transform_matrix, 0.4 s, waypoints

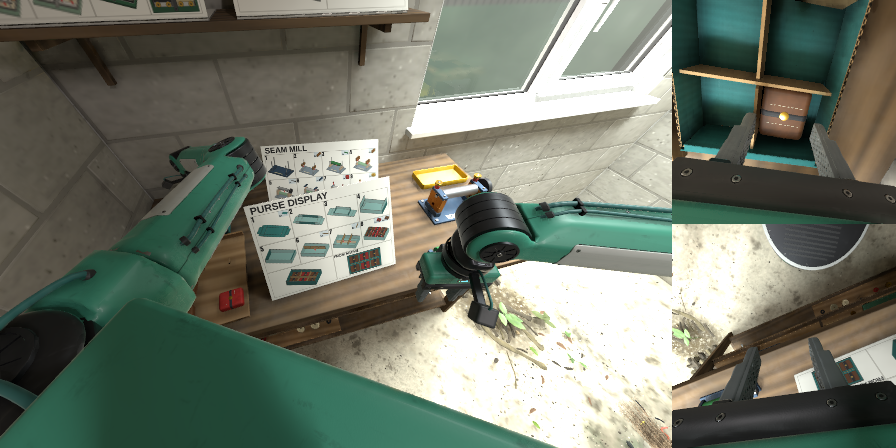R 371 -112 1103, 0 0 -100, -32 95 0, 52. L 591 671 918, 0 0 -100, 84 55 0, 59. Base. Head 17 49. Camera 131 24 1535, 63 19 -75, 29 -96 0
right matrix: -0.948 -0.317 0.003 0.371 -0.317 0.948 -0.002 -0.112 -0.002 -0.003 -1.000 1.103; gripper: 0.052
left matrix: -0.545 0.838 -0.001 0.591 0.838 0.545 0.000 0.671 0.001 -0.001 -1.000 0.918; gripper: 0.059
base: 0.000 0.000 0.000
head: 0.299 0.848

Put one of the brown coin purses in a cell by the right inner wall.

right matrix: -0.948 -0.317 0.003 0.371 -0.317 0.948 -0.001 -0.112 -0.002 -0.002 -1.000 1.103
left matrix: -0.552 0.834 -0.002 0.599 0.834 0.552 0.000 0.677 0.001 -0.001 -1.000 0.928
head: 0.301 0.848
